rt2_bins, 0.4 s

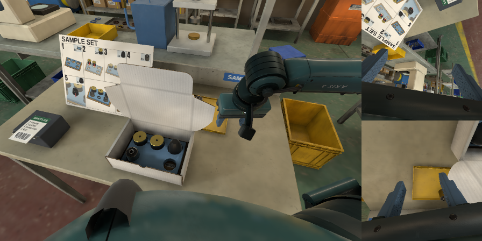R 363 -257 178, 28 -7 -96, 27 96 0, 57. L 562 263 456, 60 18 -78, -27 96 0, 110. Base. Head -17 49. Camera 104 -23 545, 63 -20 -75, -30 -96 0

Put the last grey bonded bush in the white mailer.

0 164 88 123 128 129 153 122 128 128 128 128 128 128 0 128 128 128 128 128
